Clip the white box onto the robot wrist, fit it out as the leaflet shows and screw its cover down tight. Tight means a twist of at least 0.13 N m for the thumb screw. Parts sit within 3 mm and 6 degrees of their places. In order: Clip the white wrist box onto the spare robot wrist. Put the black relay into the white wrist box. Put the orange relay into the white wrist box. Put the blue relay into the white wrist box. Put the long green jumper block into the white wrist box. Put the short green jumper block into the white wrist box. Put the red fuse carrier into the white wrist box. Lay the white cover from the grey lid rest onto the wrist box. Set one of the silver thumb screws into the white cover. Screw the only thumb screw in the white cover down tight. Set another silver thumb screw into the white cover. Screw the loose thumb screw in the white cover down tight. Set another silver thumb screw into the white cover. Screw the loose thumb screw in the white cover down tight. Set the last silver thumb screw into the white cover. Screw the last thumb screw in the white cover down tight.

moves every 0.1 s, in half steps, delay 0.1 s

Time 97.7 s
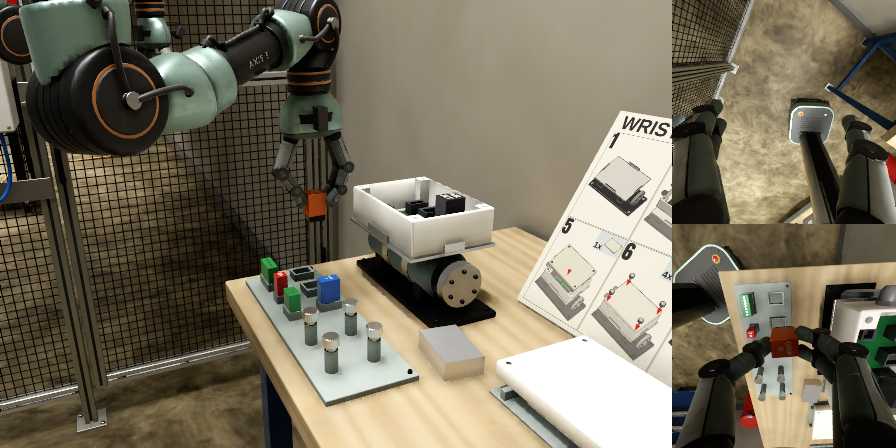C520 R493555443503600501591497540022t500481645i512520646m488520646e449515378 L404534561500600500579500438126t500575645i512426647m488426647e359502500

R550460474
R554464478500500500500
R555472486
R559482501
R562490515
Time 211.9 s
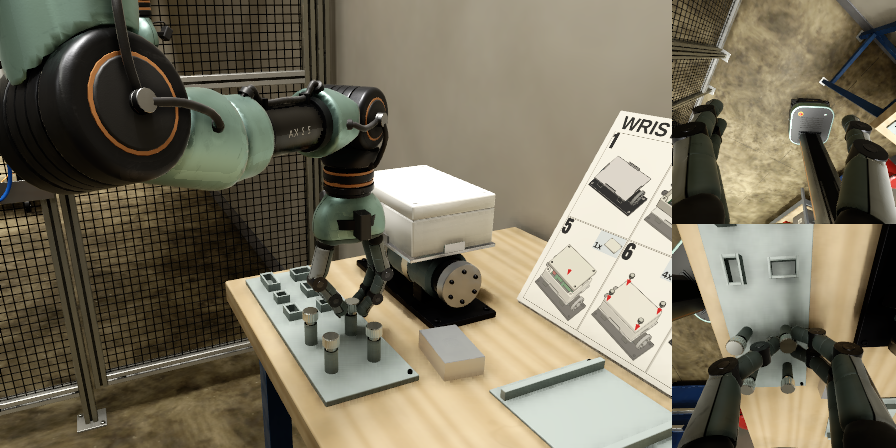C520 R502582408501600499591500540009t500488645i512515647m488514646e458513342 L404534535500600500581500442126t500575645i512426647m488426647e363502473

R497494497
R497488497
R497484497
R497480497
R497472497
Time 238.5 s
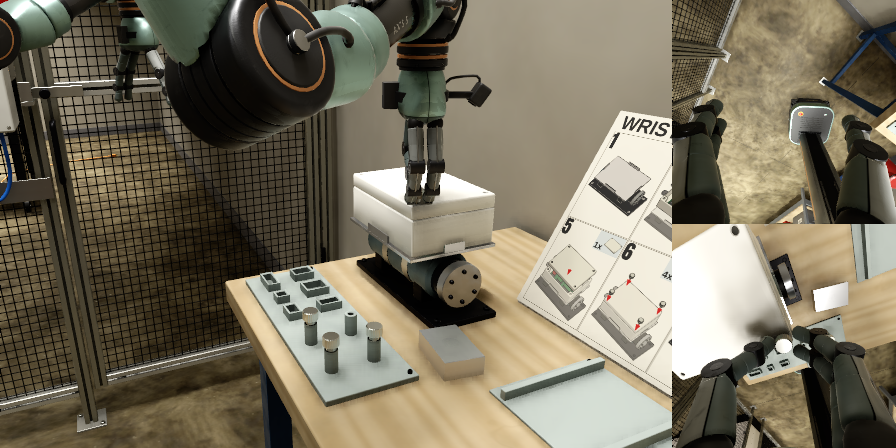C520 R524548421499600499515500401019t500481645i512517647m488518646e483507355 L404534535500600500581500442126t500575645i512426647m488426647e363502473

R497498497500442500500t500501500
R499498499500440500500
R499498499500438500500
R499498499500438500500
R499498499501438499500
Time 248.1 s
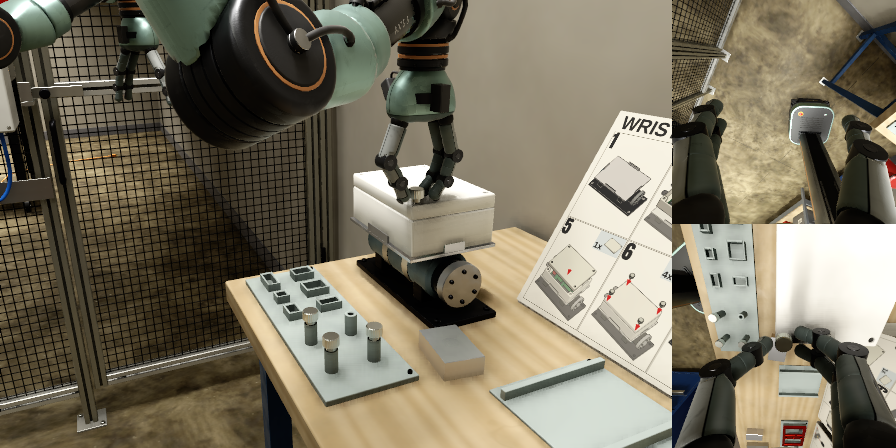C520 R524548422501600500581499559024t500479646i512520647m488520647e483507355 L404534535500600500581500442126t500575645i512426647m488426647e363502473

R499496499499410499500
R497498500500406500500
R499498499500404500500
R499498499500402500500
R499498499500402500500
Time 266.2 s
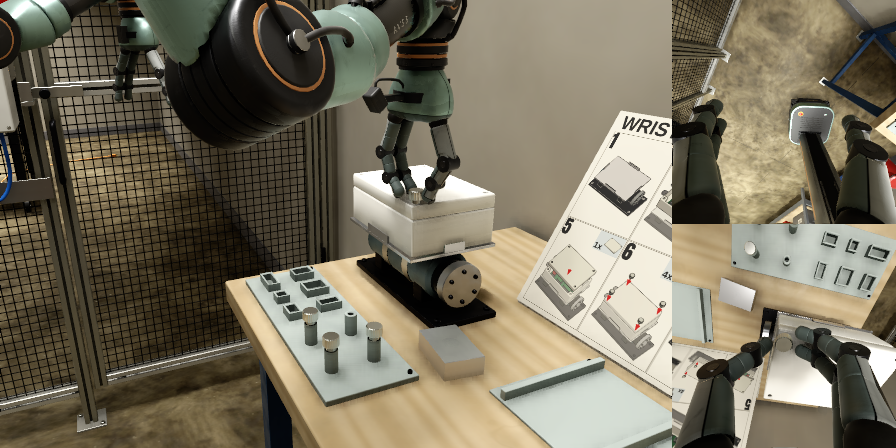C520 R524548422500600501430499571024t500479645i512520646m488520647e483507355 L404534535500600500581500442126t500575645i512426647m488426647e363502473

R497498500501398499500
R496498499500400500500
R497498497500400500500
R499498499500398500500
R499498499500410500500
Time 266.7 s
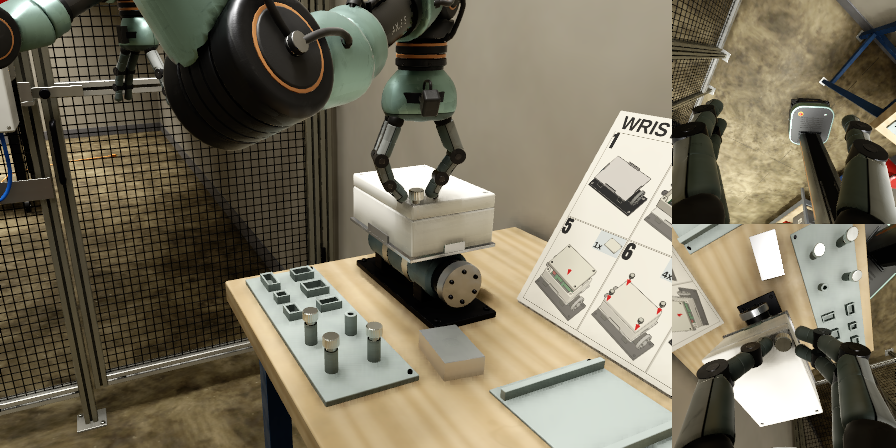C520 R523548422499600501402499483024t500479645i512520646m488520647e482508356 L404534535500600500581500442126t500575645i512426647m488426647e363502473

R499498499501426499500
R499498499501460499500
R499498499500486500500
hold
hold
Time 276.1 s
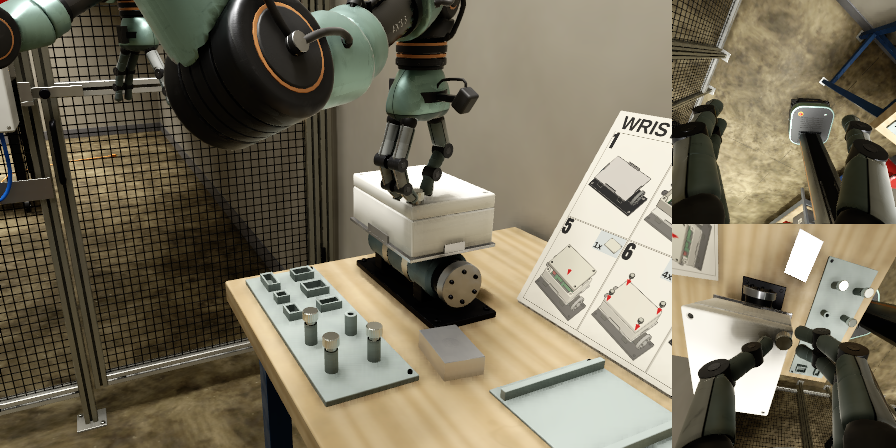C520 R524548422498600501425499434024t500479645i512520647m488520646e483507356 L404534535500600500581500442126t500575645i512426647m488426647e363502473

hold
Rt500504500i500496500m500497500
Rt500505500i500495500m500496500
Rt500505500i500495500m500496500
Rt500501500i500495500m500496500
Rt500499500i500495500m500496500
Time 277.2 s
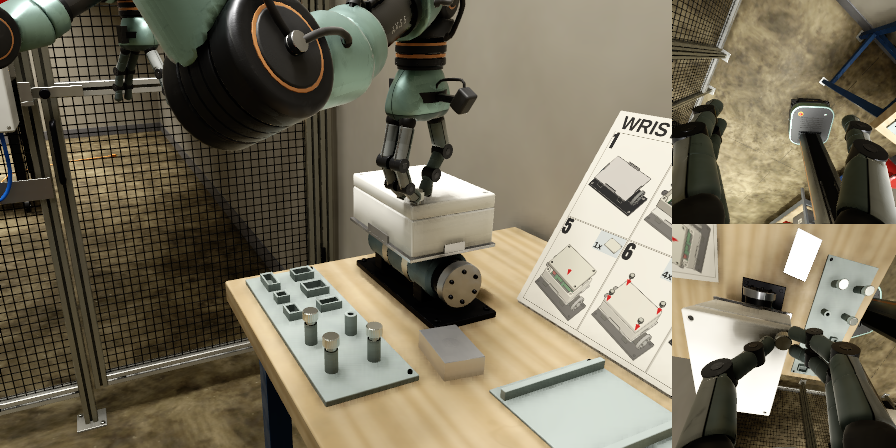C520 R524548422499600501417500444014t500481646i512513646m488512647e482508355 L404534535500600500581500442126t500575645i512426647m488426647e363502473

R499498499500570500500t500502499m500499499
R500498497500576500500t500506498i500497499m500496498
R500500497500576500500t500510496i500494498m500494496
R500500497500576500500t500507498i500496499m500495498
R497498497500576500500t500508497i500495498m500494497
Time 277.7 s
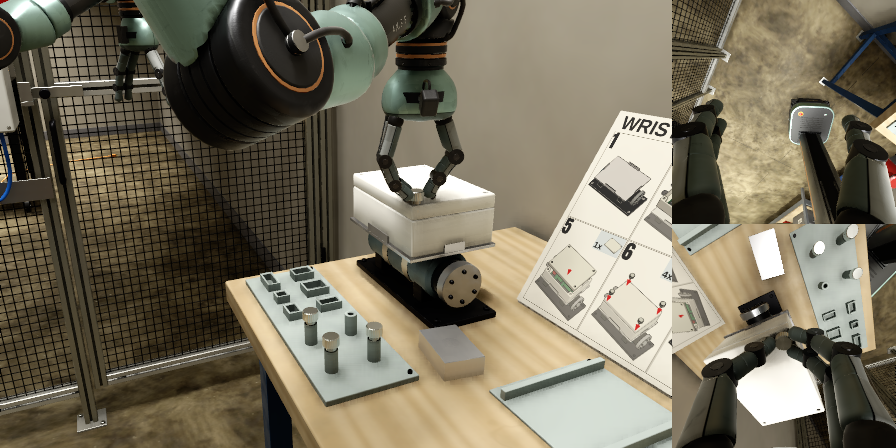C520 R524548422500600501400500509011t500483645i512512646m488510646e482508355 L404534535500600500581500442126t500575645i512426647m488426647e363502473

R497498497500574500500t500509497i500494498m500493497
R497498497500574500500m500492497
R497498497500576500500t500511496i500493498m500491497
R497498497501576501500t500512495i500492497m500490496
R497498497501576501500t500514494i500491496m500489495
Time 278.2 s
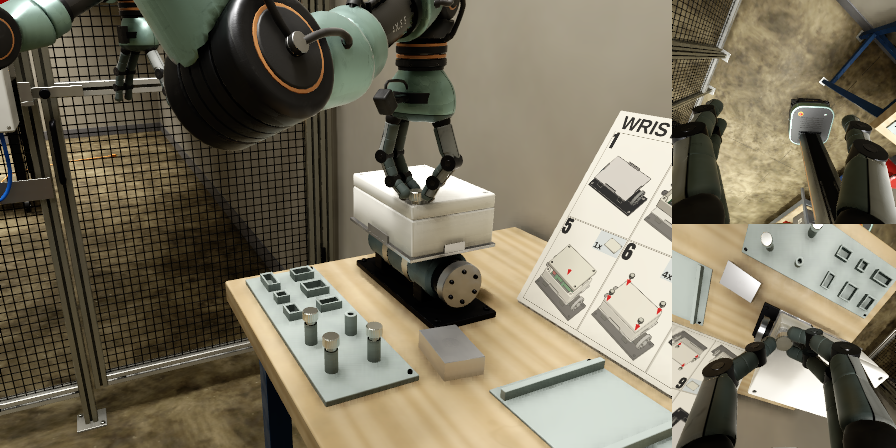C520 R524548422501600501431500572010t500483645i512511646m488509646e483507355 L404534535500600500581500442126t500575645i512426647m488426647e363502473

R497498497500576500500
R497498497500576500500
R497496497500576500500
R497496497500576500500
R497496497500574500500
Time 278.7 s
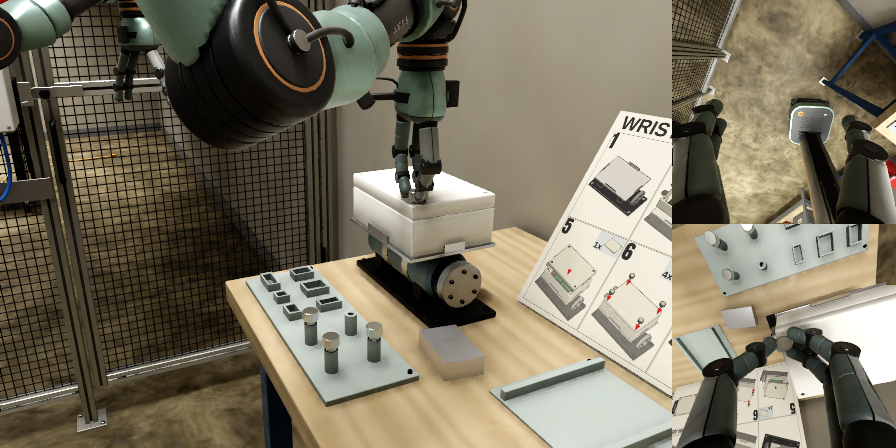C520 R524548422501600501496499600009t500484645i512511645m488509646e483507355 L404534535500600500581500442126t500575645i512426647m488426647e363502473

R497496500500576500500t500511496i500492498m500491497
R497498500500576500500t500510497i500493498m500492497
R497498500500574500500t500509497i500494498
R497498500500574500500
R497498500500576500500
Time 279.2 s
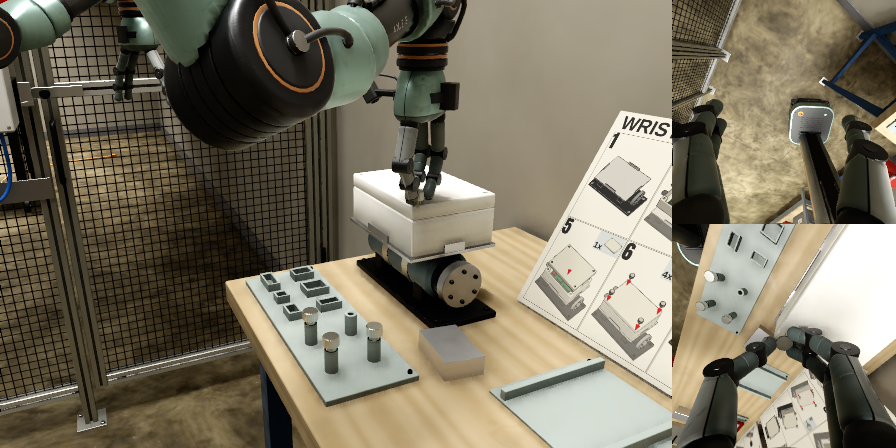C520 R524548422501600500563500578010t500484645i512511646m488510646e482508356 L404534535500600500581500442126t500575645i512426647m488426647e363502473

R497498500500576500500
R497498500500576500500t500510496i500493497
R497498500500574500500t500512495i500492496m500491496
R497498500501574499500t500513494i500491496m500490496
R497498500501576499500t500514494m500489495
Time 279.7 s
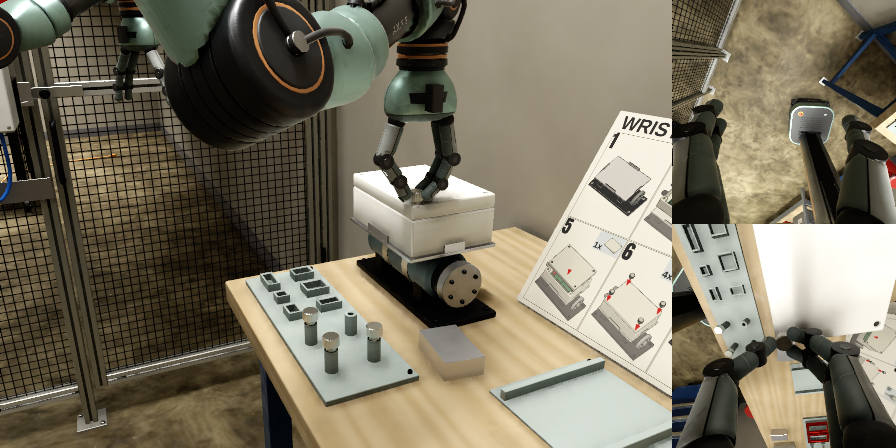C520 R524549422500600499599500516010t500484645i512511645m488510646e482508356 L404534535500600500581500442126t500575645i512426647m488426647e363502473

R497498500500574500500
R497498500500576500500
R499498499500576500500t500509497i500494498m500492497
R499498499500572500500t500510496i500493497m500490496
R499498499500556500500t500512495i500492497m500489496
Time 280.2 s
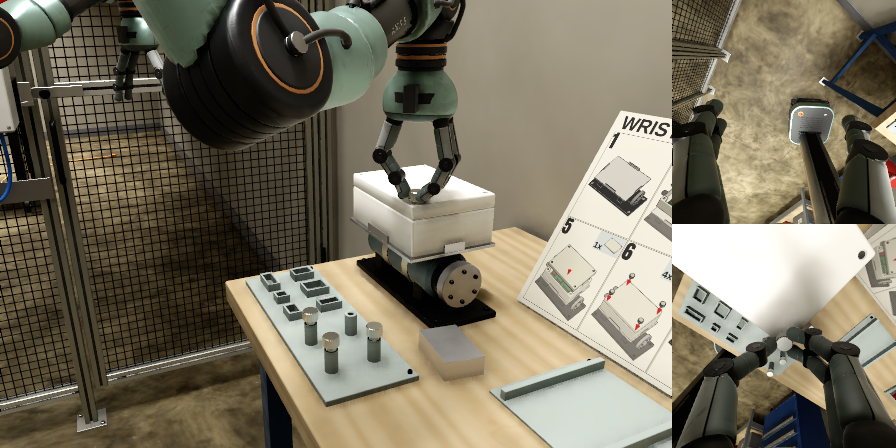C520 R524549422500600499585500448009t500484645i512511645m488511646e482508356 L404534535500600500581500442126t500575645i512426647m488426647e363502473

R497498497500536500500t500514495m500487495
R497498497500528500500i500492497
R499498499500494500500
hold
hold
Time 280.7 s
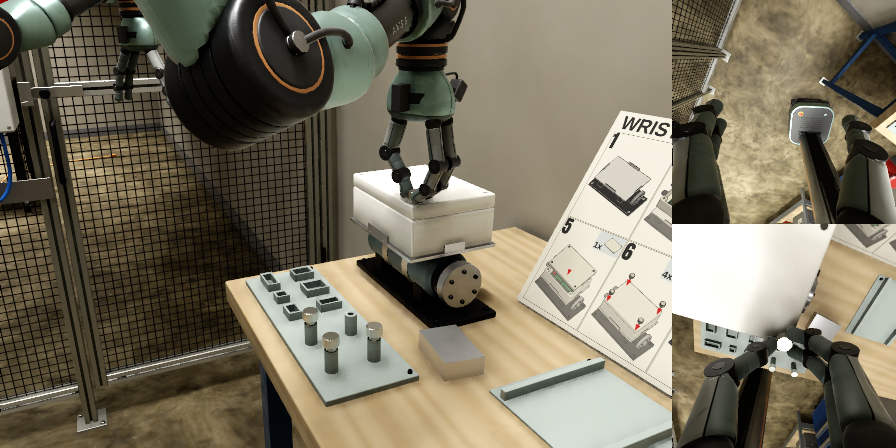C520 R524549422499600499574500433009t500485645i512511645m488510647e482508356 L404534535500600500581500442126t500575645i512426647m488426647e363502473

hold
hold
R499498499500506500500t500510496i500493497m500490496
R497498497500512500500t500511495
R497498497500512500500m500489496
R499498499500512500500t500514494i500491496m500487495
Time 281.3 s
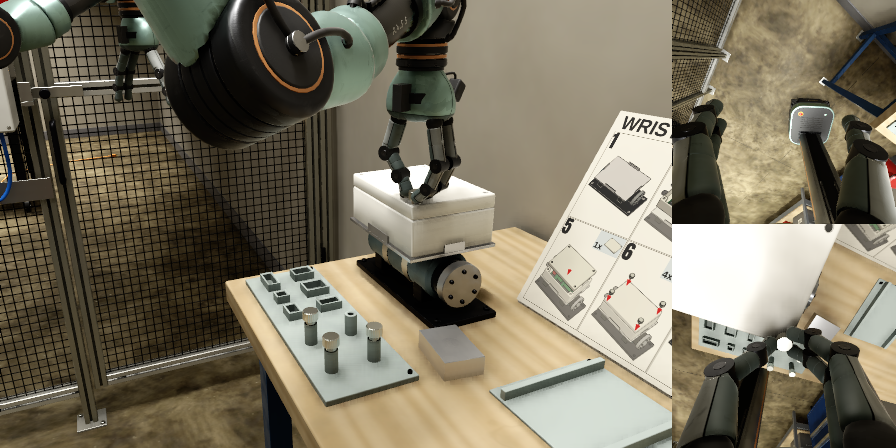C520 R524549422499600499571500429009t500484645i512511645m488510647e482508356 L404534535500600500581500442126t500575645i512426647m488426647e363502473

R499498499500514500500t500515493i500490495m500486494
R497498497501514499500t500517492i500488495m500484493
R497498497501510499500
R499498499500506500500
R499498499500506500500i500489495m500485493
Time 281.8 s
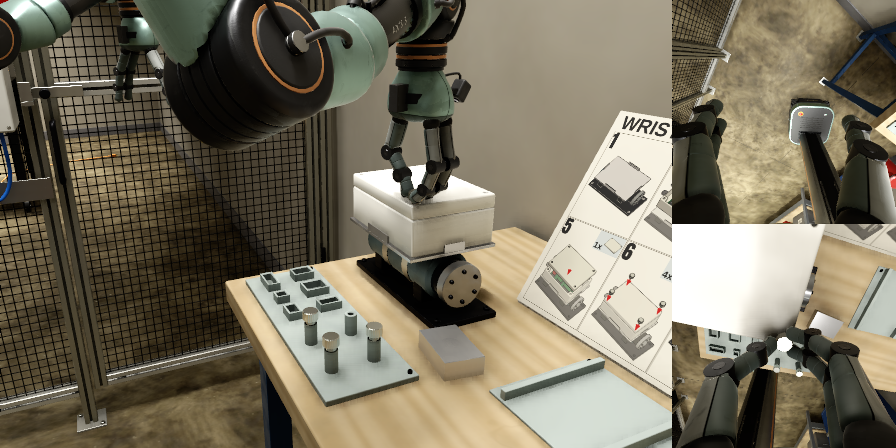C520 R524549421499600499563500423008t500485645i512510645m488510647e482508356 L404534535500600500581500442126t500575645i512426647m488426647e363502473

R499498499500506500500
R499498499500504500500
R499498499500504500500
hold
hold
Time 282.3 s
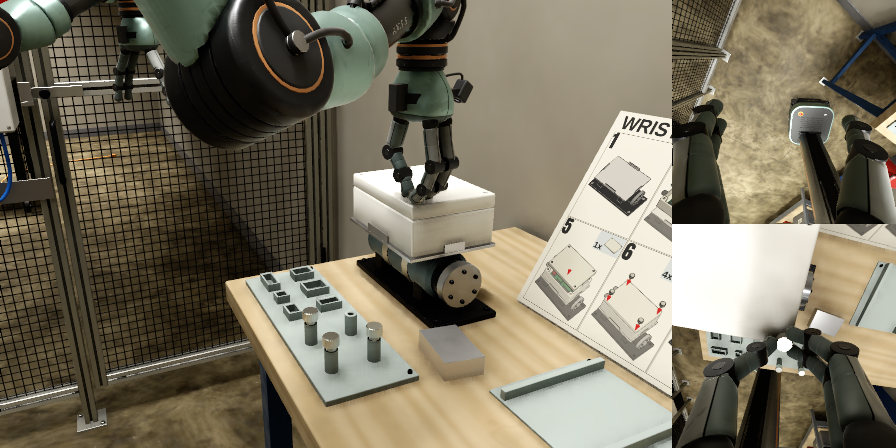C520 R524549422499600499560500420008t500485645i512510645m488510647e482508356 L404534535500600500581500442126t500575645i512426647m488426647e363502473

hold
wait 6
R499498499500508500500
R499498499500516500500
R499498499500516500500
R499498499500516500500
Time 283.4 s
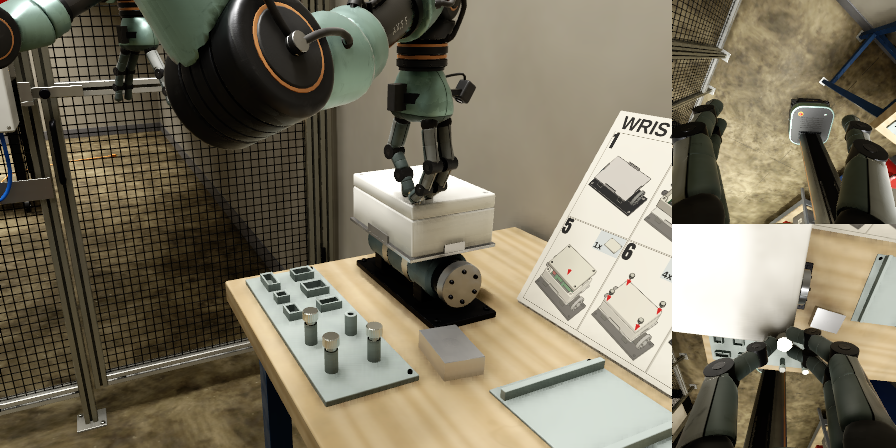C520 R524549421499600499554500416008t500485645i512510645m488510647e482508356 L404534535500600500581500442126t500575645i512426647m488426647e363502473

R499496499501518499500
R499496499501516499500
R499498499500516500500
R497496497500516500500
hold
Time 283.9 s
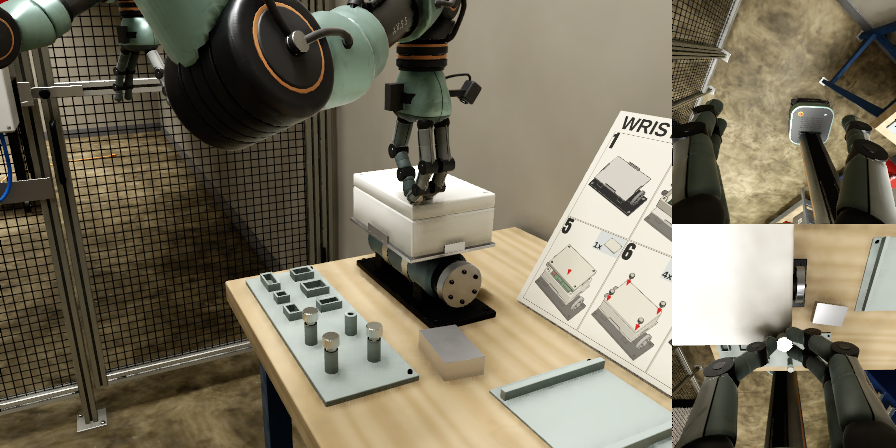C520 R524549421499600499541500409008t500485645i512510645m488510647e482508356 L404534535500600500581500442126t500575645i512426647m488426647e363502473

R499498499500504500500
hold
hold
hold
hold
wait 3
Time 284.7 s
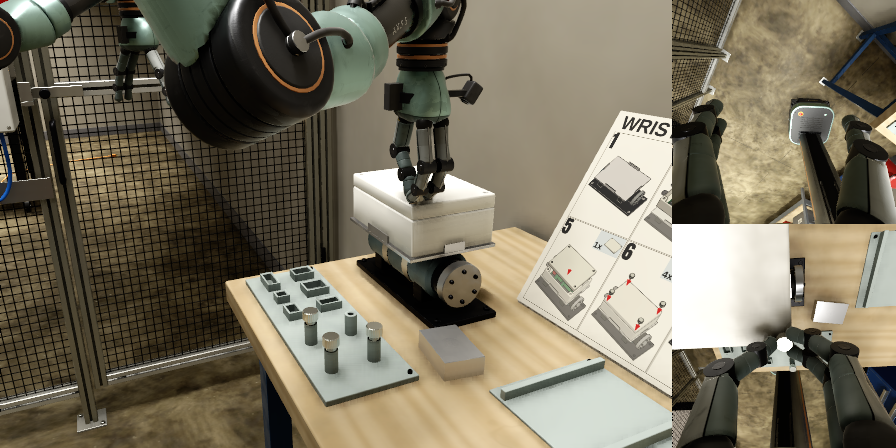C520 R524549421499600499539500408008t500485645i512510645m488510647e482508356 L404534535500600500581500442126t500575645i512426647m488426647e363502473

R497498497500508500500
R497498497500514500500
R499498499500516500500
R499498499500516500500
R497496497500516500500
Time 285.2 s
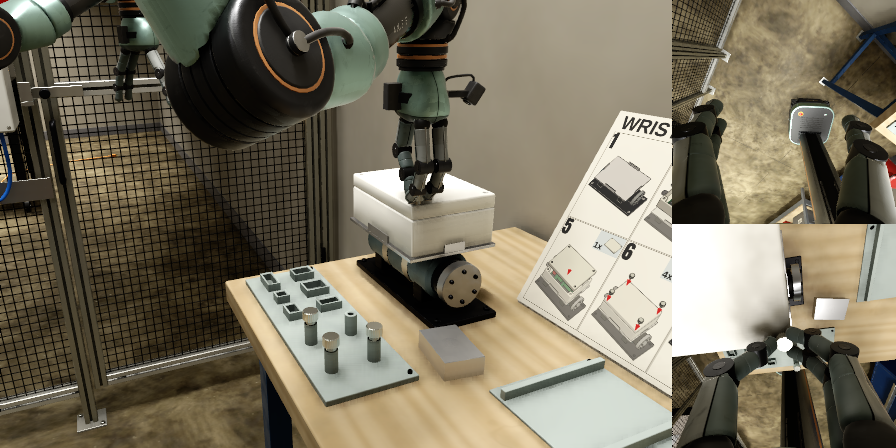C520 R524549421499600499530499404008t500485645i512510645m488510647e482508356 L404534535500600500581500442126t500575645i512426647m488426647e363502473

R497496497500514500500
R497498497500510500500
hold
hold
R497496497500508500500t500519491i500487494m500483492
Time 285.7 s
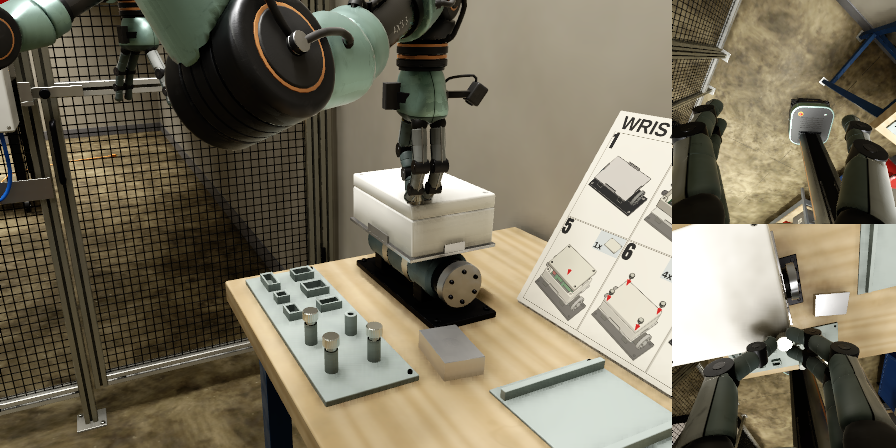C520 R524549421499600499523500403008t500484645i512510645m488510646e483508356 L404534535500600500581500442126t500575645i512426647m488426647e363502473

R499496499500516500500t500521489i500485493m500482491
R499496499501520499500t500522489
R499496499501520499500
R499498499500518500500
R499498499500516500500
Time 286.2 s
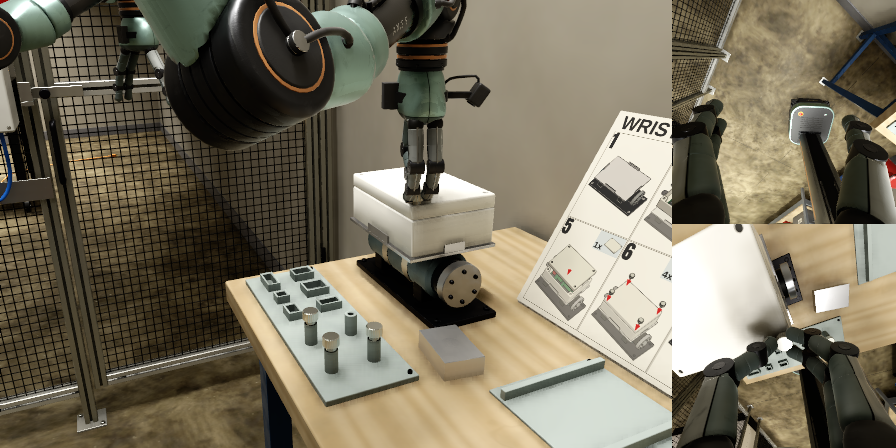C520 R524549421499600500508500400008t500485645i512510645m488510646e482508356 L404534535500600500581500442126t500575645i512426647m488426647e363502473

R499498499500510500500
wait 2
Rt500511495i500492496m500490496
Rt500499500i500499500m500499500
Rt500498500i500501500m500501500
Rt500498500i500503500m500503500
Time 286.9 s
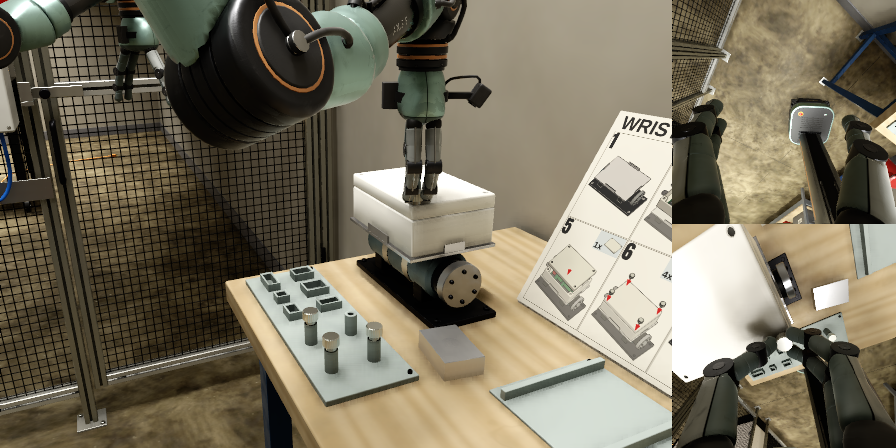C520 R524549421498600499504499400011t500483645i512511645m488511647e483507356 L404534535500600500581500442126t500575645i512426647m488426647e363502473

Rt500497500i500504500m500504500
R499498499t500493500i500510500m500512500
Rt500491500i500513501m500515500
Rt500495500i500509501m500510500
Rm500504500
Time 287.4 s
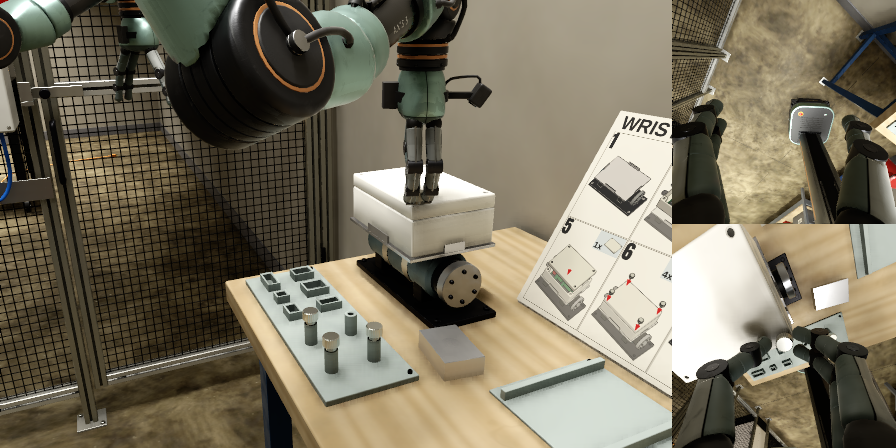C520 R524549421498600500503500400030t500475645i512522646m488523647e483507356 L404534535500600500581500442126t500575645i512426647m488426647e363502473

hold
R499494499500490500500
R499490499500474500500
R497484497500450500500
R497476497500428500500
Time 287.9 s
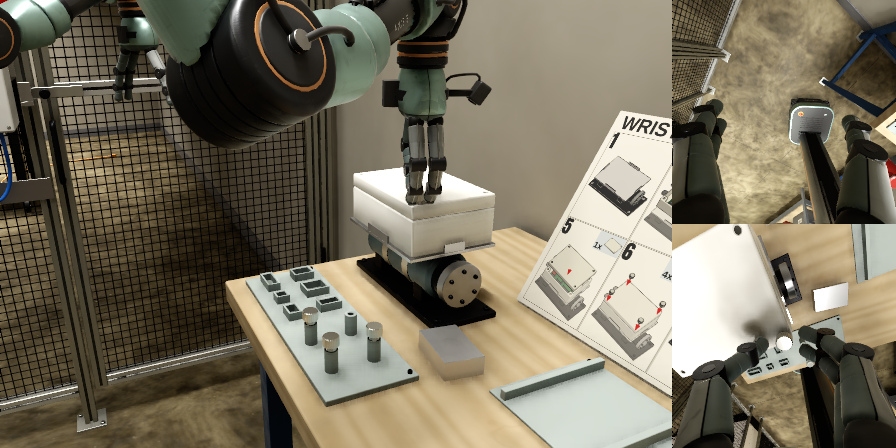C520 R524548421498600499513500401033t500474645i512524646m488525647e483507356 L404534535500600500581500442126t500575645i512426647m488426647e363502473

R494470497501418499500
R490468496501412499500
R485478490500412500500
R479490487499414501500
R472498485500414500500
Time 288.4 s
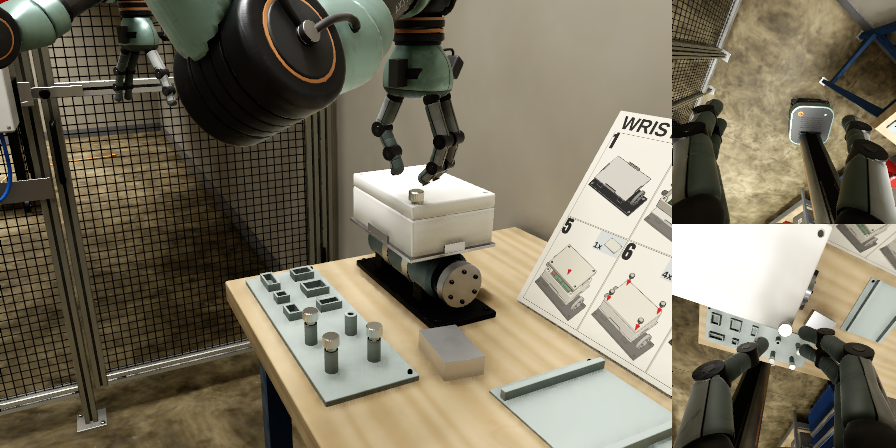C520 R523541421500600499578500437033t500474645i512524646m488525647e485506354 L404534535500600500581500442126t500575645i512426647m488426647e363502473

R466504482500412500500
R464508479500412500500
R464510479500412500500
R465510481500414500500
R464510479500414500500
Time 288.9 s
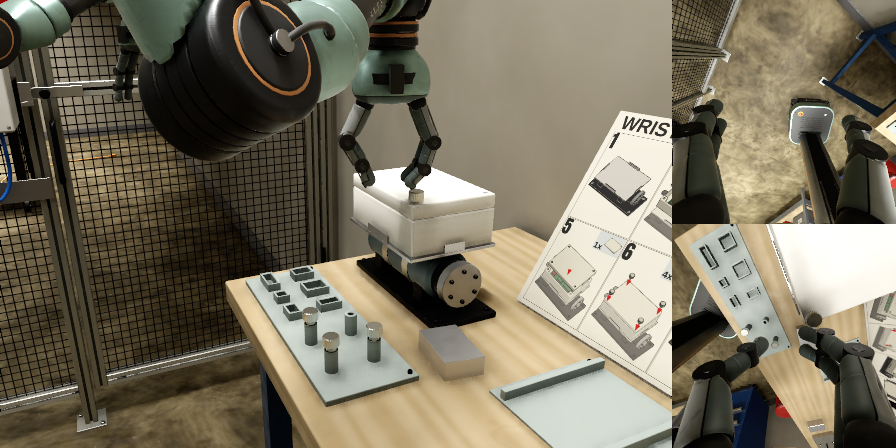C520 R513543416501600499597499524033t500474645i512524646m488525647e478508346 L404534535500600500581500442126t500575645i512426647m488426647e363502473

R464510479500414500500
R462512478499412501500
R464516479499410501500
R468520481500412500500
R472524482500414500500
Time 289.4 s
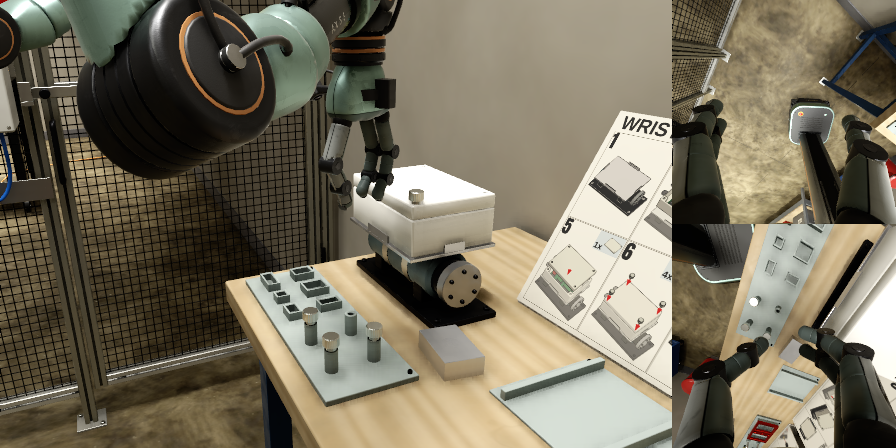C520 R504547411501600499555500584033t500474645i512524646m488525647e472509341 L404534535500600500581500442126t500575645i512426647m488426647e363502473

R475526485500412500500
R476528487501412501500
R475530485500414500500
R475530485500414500500
R475528488500414500500
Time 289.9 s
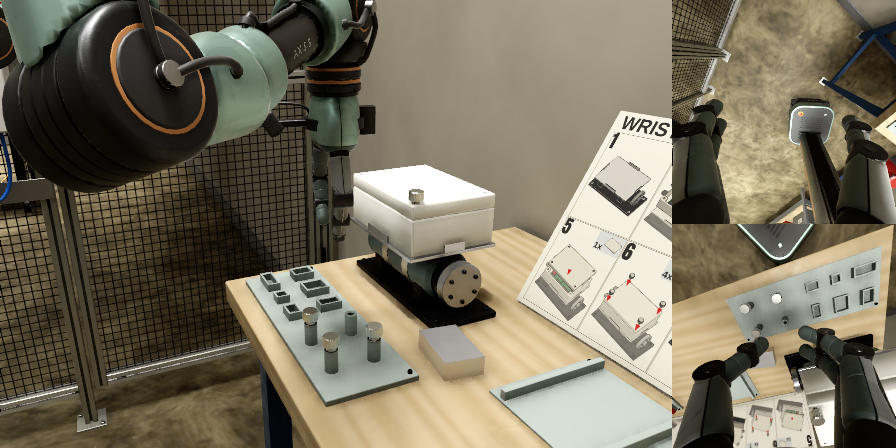C520 R497555407501600501475500597033t500474645i512524646m488525647e463510336 L404534535500600500581500442126t500575645i512426647m488426647e363502473

R476530487500412500500
R479530487500412500500
R482532490500412500500
R487534493500412500500
R493536496500412500500
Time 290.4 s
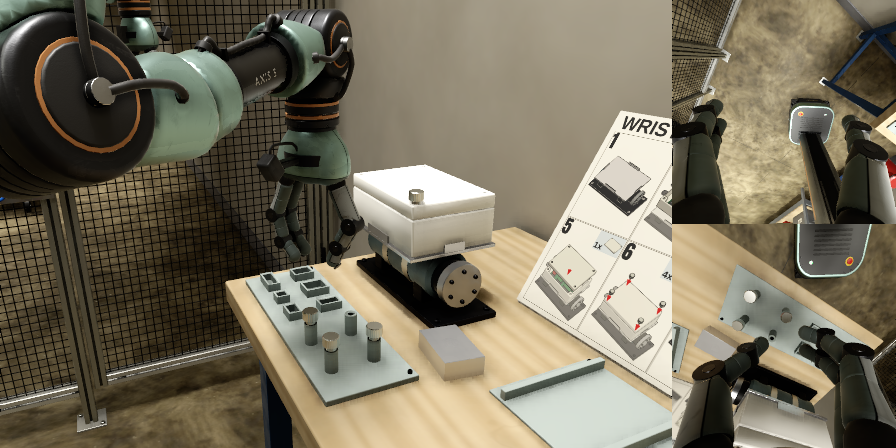C520 R491564404500600501408499539033t500474645i512524646m488525647e453511334 L404534535500600500581500442126t500575645i512426647m488426647e363502473

R499538499500414500500
R500538500501412499500
R500534500501412499500
R499526499500422500500
R499516499500440500500
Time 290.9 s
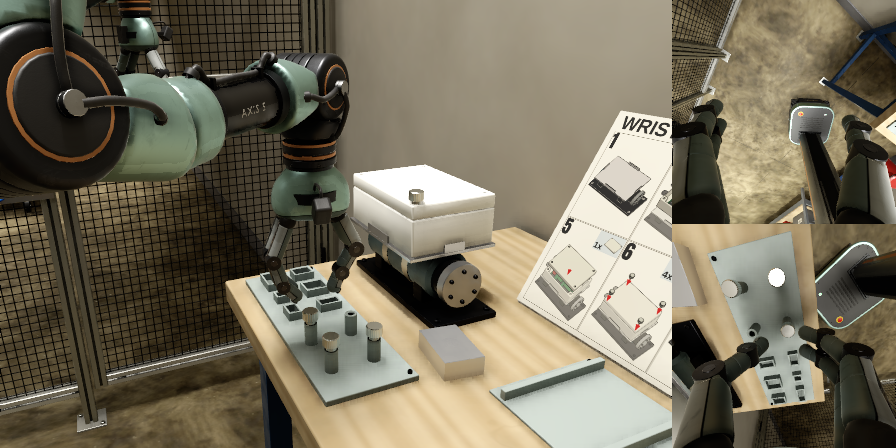C520 R491575403499600500408499460033t500474645i512524646m488525647e450512336 L404534535500600500581500442126t500575645i512426647m488426647e363502473

R499508499500462500500
R499502499500484500500
hold
hold
R499504499
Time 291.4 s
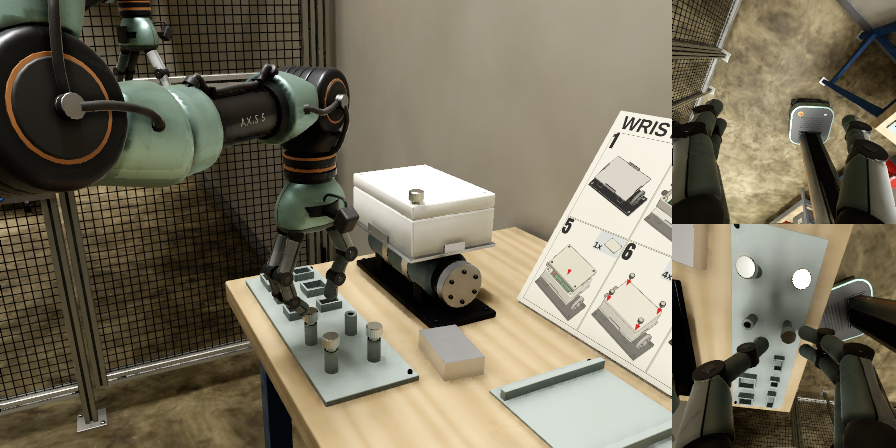C520 R491576403499600500420499439033t500474645i512524646m488525647e450512336 L404534535500600500581500442126t500575645i512426647m488426647e363502473

R499512499
R497518497501500499500
R497518497
R497514497
R499510499
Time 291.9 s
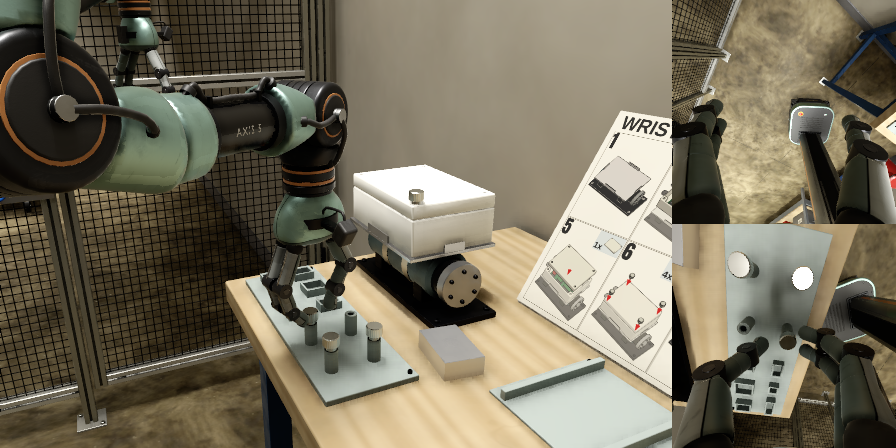C520 R491581403499600501420500440033t500474645i512524646m488525647e448513337 L404534535500600500581500442126t500575645i512426647m488426647e363502473

hold
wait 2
R500498497t500504500i500496500m500495500
R501498496
R501498496t500504500i500496500m500495500
Rt500504500i500496500m500494500
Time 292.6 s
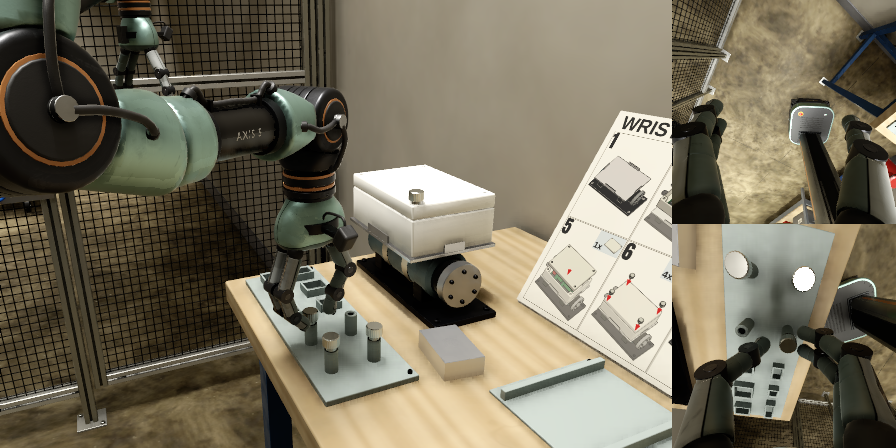C520 R491582403499600501420500440026t500477645i512521646m488521647e449513337 L404534535500600500581500442126t500575645i512426647m488426647e363502473

Rt500504500i500496500m500495500
Rt500504500i500496500m500494499
Rt500504500i500496500m500494499
Rt500504500i500496500m500499499
R499498499t500504500i500496500m500501500
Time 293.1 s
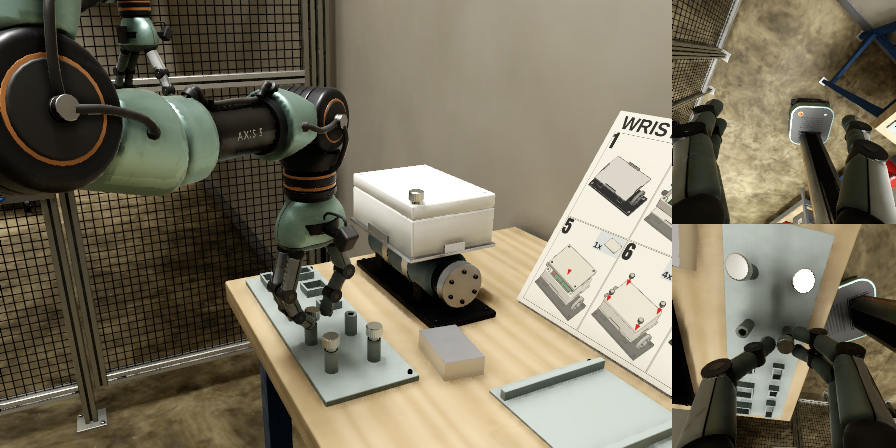C520 R491581403499600501420500440015t500483645i512515646m488515647e449512336 L404534535500600500581500442126t500575645i512426647m488426647e363502473

Rt500499500i500496500
Ri500495500
Rt500505498i500497499m500496499
R497498500t500510497i500495498m500493498
Rt500508497i500497498m500494498
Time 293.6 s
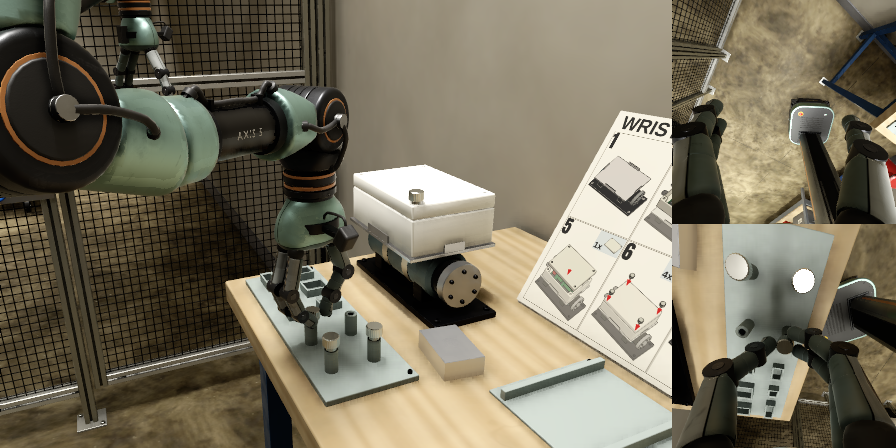C520 R491581403499600501420500440013t500483645i512511647m488516646e449512336 L404534535500600500581500442126t500575645i512426647m488426647e363502473

Rt500507498i500495498m500493498
Rt500508497i500494497m500491497
Rt500509497i500493497
Rt500510496m500490496
hold
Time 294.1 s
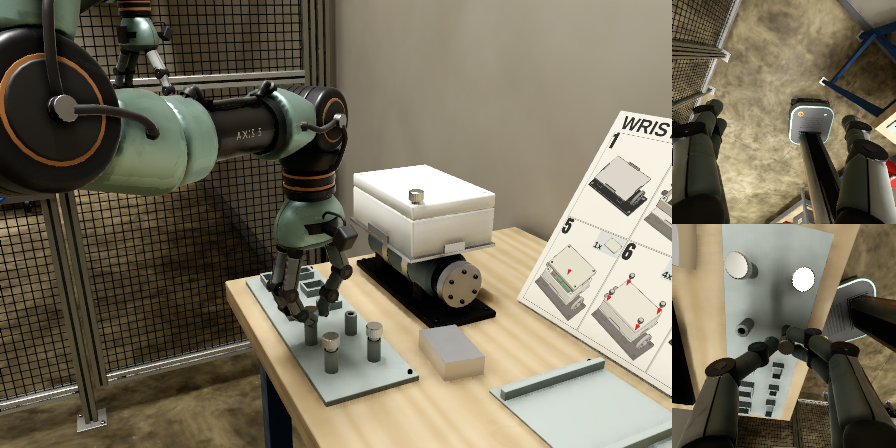C520 R491581403499600501420500440009t500486645i512511646m488515646e448513337 L404534535500600500581500442126t500575645i512426647m488426647e363502473

hold
R499494499
R499490499
R499484499
R499480499
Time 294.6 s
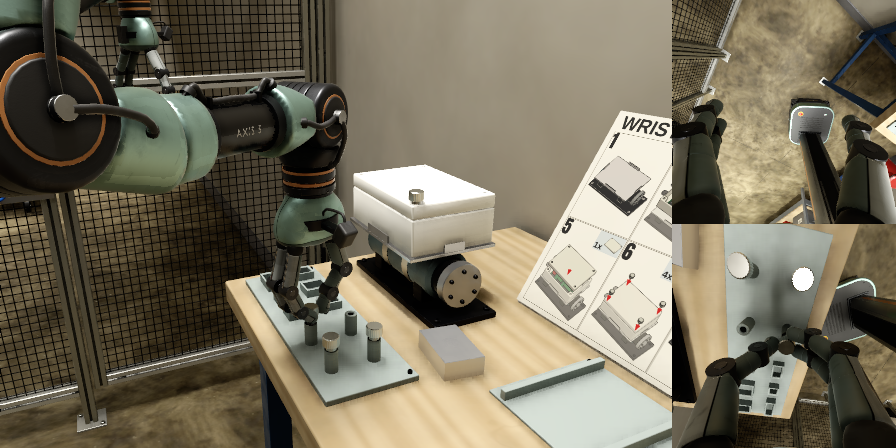C520 R491580403499600501420500440009t500487645i512511646m488515646e449512336 L404534535500600500581500442126t500575645i512426647m488426647e363502473

R499472499
R499468499
R500470500
R500472500
R500460503
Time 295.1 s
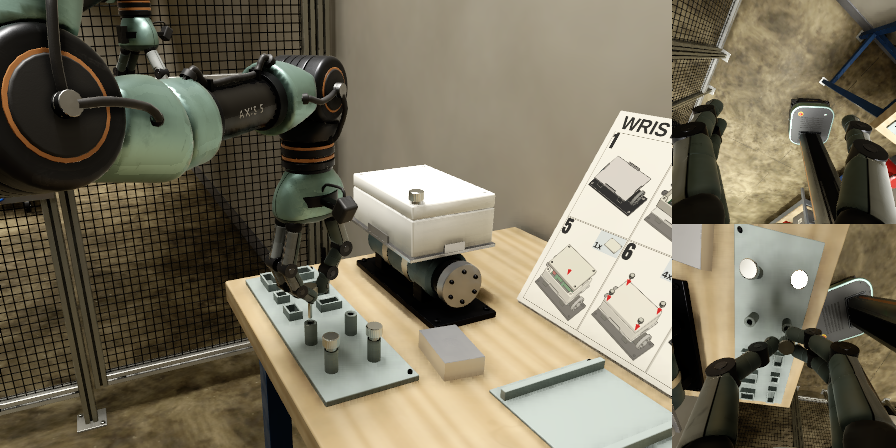C520 R491572403499600501420500440009t500487645i512511646m488515646e450512335 L404534535500600500581500442126t500575645i512426647m488426647e363502473

R501444504
R507436513503500500500
R514438523506500497500t500510496m500489496
R521440533506500494500
R523444539507502493500
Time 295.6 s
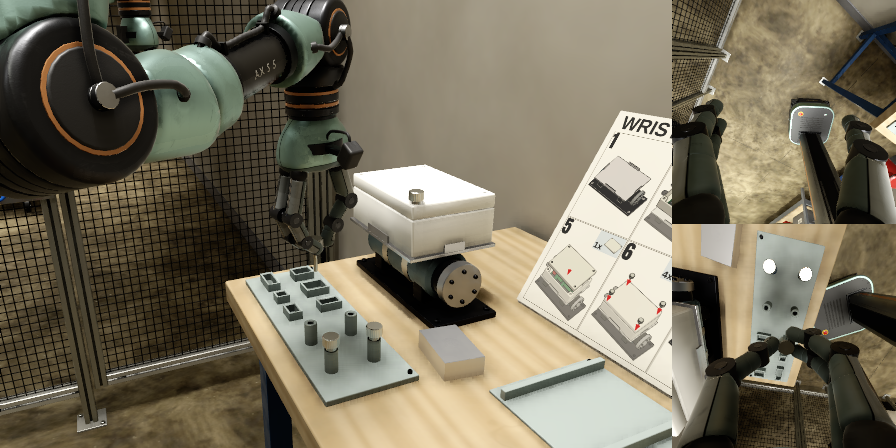C520 R494556409502600504420504440009t500487645i512511646m488515646e456512337 L404534535500600500581500442126t500575645i512426647m488426647e363502473

R522446543507502493500
R522446543507500493500
R523446544507500493500
R525450543507502493500
R529460547
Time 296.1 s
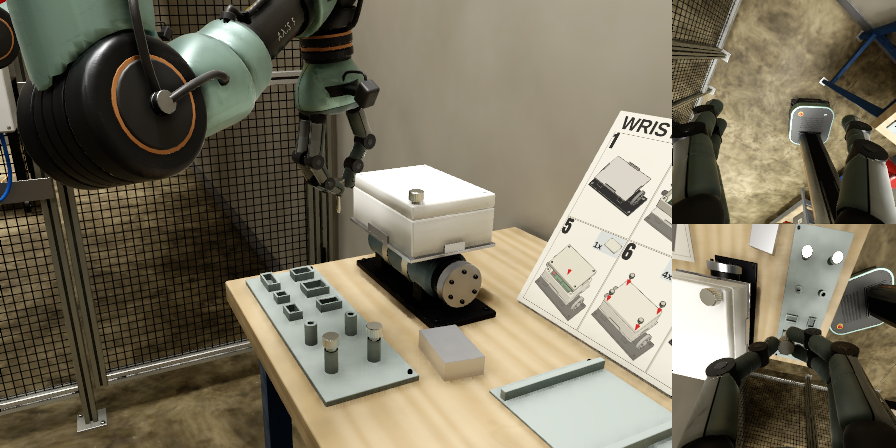C520 R501542421508599511420513441009t500487645i512511646m488515646e461514350 L404534535500600500581500442126t500575645i512426647m488426647e363502473

R533472552
R537482559499500501500
R541490563497500503500
R541492560496500504500
R541492557496500504500
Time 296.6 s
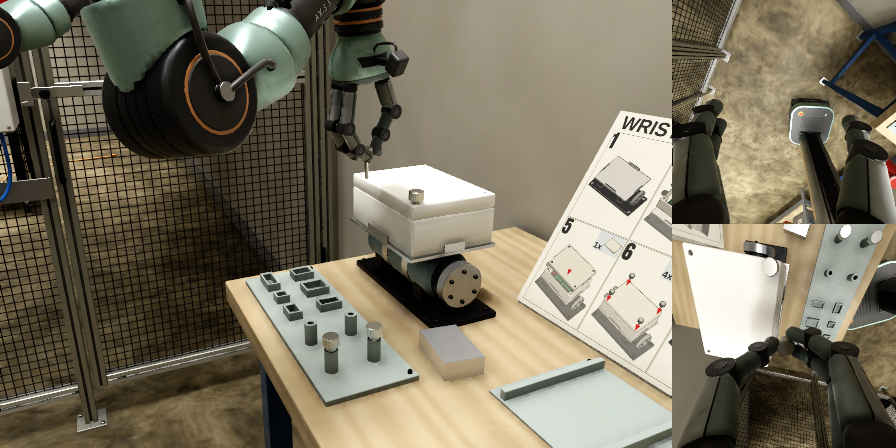C520 R511538438506599509420510441009t500487645i512511646m488515646e468513371 L404534535500600500581500442126t500575645i512426647m488426647e363502473

R540494556496500504500t500512495i500492497m500487495
R540494556496500504500t500514494i500491497m500486494
R541494555496500504500
R543496556494500506500i500492497
R544496560494500506500
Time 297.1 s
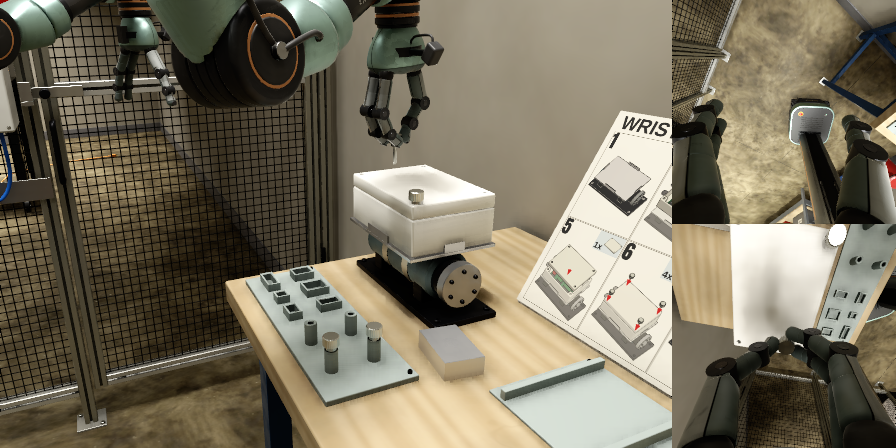C520 R523537454501600503419502441008t500487645i512510646m488515646e478504391 L404534535500600500581500442126t500575645i512426647m488426647e363502472

R544496560497500503500
R539500552497500500500
R533504543
R523504530501500499500
R514502517
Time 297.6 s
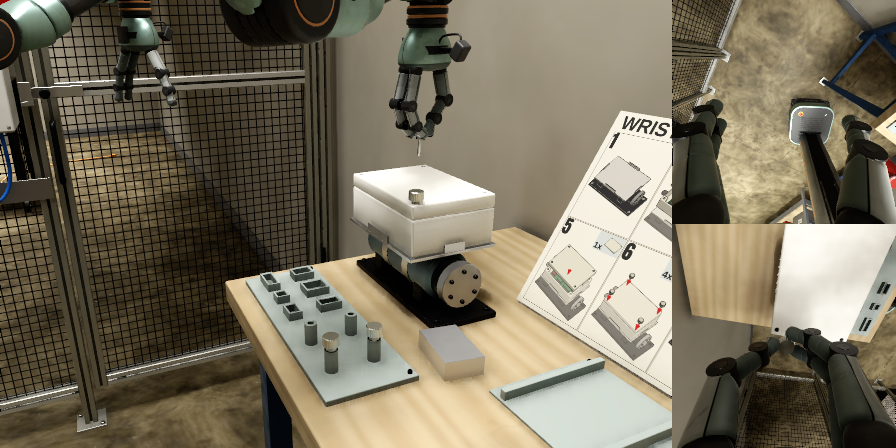C520 R533538468499600500419499441008t500487645i512510646m488515646e485491405 L404534535500600500581500442126t500575645i512426647m488426647e362502472

hold
R500498500
hold
hold
R499500499
R499504499501500499500
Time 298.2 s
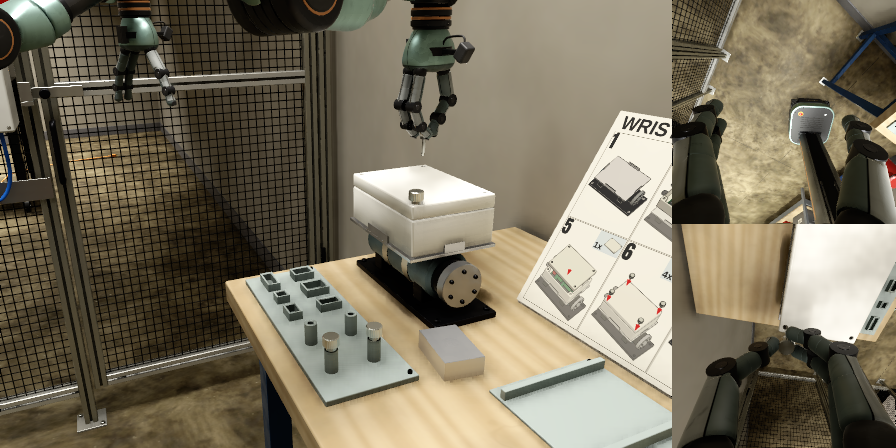C520 R534539469499600501419500441008t500487645i512510646m488515646e485490406 L404534535500600500581500442126t500575645i512426647m488426647e362502472

R499506499
R499508496503500500500
R499508496504500499500
R500508497
R500506497501500499500
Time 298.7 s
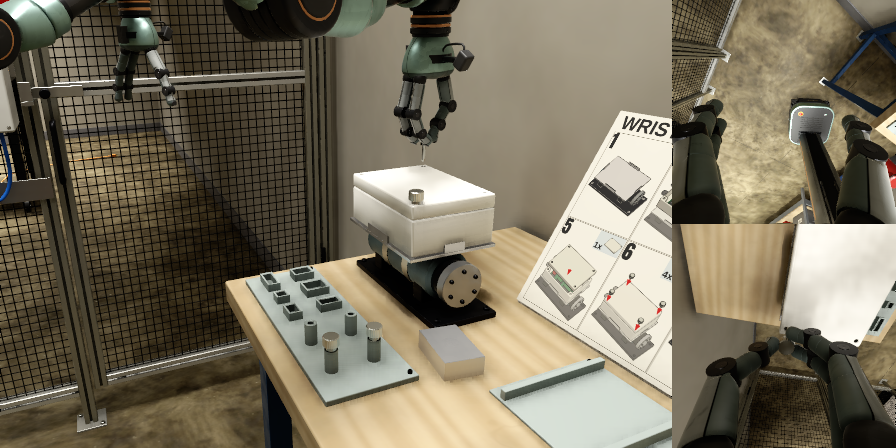C520 R534541469500600503419502441008t500487645i512510646m488515646e485492405 L404534535500600500581500442126t500575645i512426647m488426647e362502472

R500504497
hold
R499498499
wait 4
R497500497
R497502497
